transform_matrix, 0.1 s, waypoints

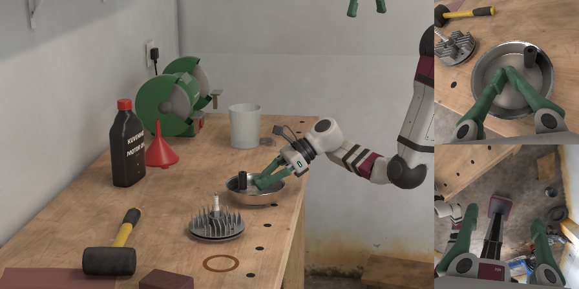R 527 9 411, 0 0 -100, 0 -100 0, 100. L 392 487 44, 28 80 -53, 94 -33 0, 0. Camera -969 1485 707, 80 -51 -31, -55 -84 -3
right matrix: 1.000 0.000 0.000 0.527 0.000 -1.000 0.000 0.009 0.000 0.000 -1.000 0.411; gripper: 0.100
left matrix: 0.178 0.943 0.283 0.392 0.501 -0.334 0.798 0.487 0.847 0.000 -0.532 0.044; gripper: 0.000

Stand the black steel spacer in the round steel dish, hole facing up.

left matrix: 0.177 0.943 0.283 0.392 0.502 -0.334 0.798 0.487 0.846 0.001 -0.533 0.044
